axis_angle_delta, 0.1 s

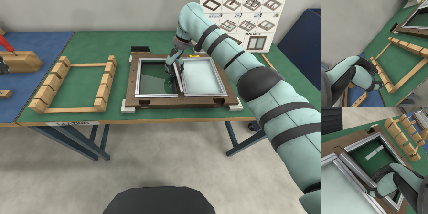R 625 -90 47, 2 -39 -92, -9 92 -39, 22, tips 12 22 104, 18 57 105, 4 57 105. L 443 403 203, 0 0 -100, -100 0 0, 24, tips 13 -21 105, 17 -58 105, 3 -58 105. Base. Camera 184 -1 431, 56 -2 -83, -3 -100 1

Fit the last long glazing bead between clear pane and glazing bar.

right position: 0.0 0.0 -0.1; rotation: -0.05 -0.76 0.65 0.7; gripper: 1.3; thumb: 0.0 0.4 0.0; index: 0.0 -0.6 0.0; middle: 0.0 -0.3 0.0
left position: 0.0 0.0 0.0; gripper: 2.4; thumb: 0.0 0.0 0.0; index: 0.0 0.0 0.0; middle: 0.0 -0.1 0.0
base: 0.0 0.0 0.0
